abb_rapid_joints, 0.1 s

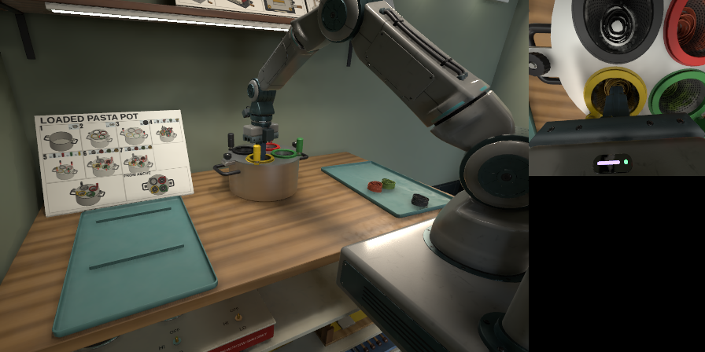R joints -25 46 -17 81 15 55 -10, 640 154 1007, 0 0 -100, 25 -97 0, 0. Torso joints 615. Base. Camera -141 531 1308, 83 -42 -38, -44 -90 2
MoveAbsJ [-25.3,46.2,-16.8,81.1,14.6,54.8,-9.6], vmax, fine, tool0;
g_MoveTo 0.0;
Set_torso [615.0];
Set_base [0.0,0.0,0.0];

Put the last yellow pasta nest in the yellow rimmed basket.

MoveAbsJ [-25.6,46.4,-16.7,81.0,14.6,54.7,-9.2], vmax, fine, tool0;
g_MoveTo 0.3;
